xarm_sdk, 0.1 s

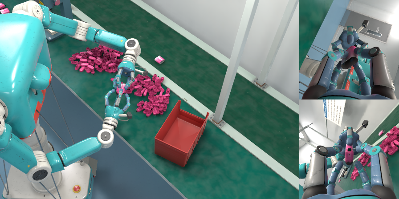R 423 89 158, 21 95 24, -24 29 -93, 44, tips 0 -29 123, 29 0 123, 0 28 123, -29 0 123. L 429 123 164, -19 -95 -24, 85 -28 45, 34, tips 0 23 122, 12 0 123, 0 -24 122, -13 0 123. Camera 539 -938 1376, 1 64 -77, 100 2 3
right.set_servo_cartesian([423.1, 89.2, 157.5, -75.5, 16.6, -8.2])
right.set_gripper_position(294)
right.move_thumb(0.0, -28.6, 123.3)
right.move_index(28.5, 0.0, 122.8)
right.move_middle(0.0, 28.4, 123.0)
right.move_ring(-28.9, 0.0, 122.9)
left.set_servo_cartesian([428.9, 122.9, 163.8, 117.8, 59.6, 13.4])
left.set_gripper_position(228)
left.move_thumb(0.0, 23.3, 122.2)
left.move_index(11.6, 0.0, 123.0)
left.move_middle(0.0, -23.9, 122.4)
left.move_ring(-13.5, 0.0, 123.2)

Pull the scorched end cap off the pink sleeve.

right.set_servo_cartesian([422.9, 88.5, 157.3, -75.6, 16.7, -8.3])
right.set_gripper_position(233)
right.move_thumb(0.0, -23.6, 123.3)
right.move_index(24.5, 0.0, 122.8)
right.move_middle(0.0, 23.4, 123.0)
right.move_ring(-23.9, 0.0, 123.0)
left.set_gripper_position(124)
left.move_thumb(0.0, 3.6, 112.7)
left.move_index(-15.4, -2.0, 104.0)
left.move_middle(0.0, 6.0, 104.4)
left.move_ring(17.7, -1.0, 100.1)
